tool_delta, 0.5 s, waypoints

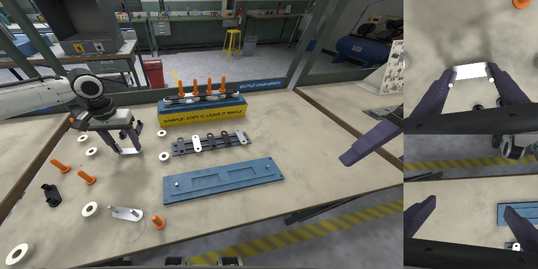R 390 251 164, 0 100 0, -100 0 0, 128. L -288 413 323, 0 100 0, -100 0 -9, 72. Base. Camera 449, 0 72 69, 100 0 0

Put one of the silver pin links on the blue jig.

R500500500 L512466452500500499488 B500500500
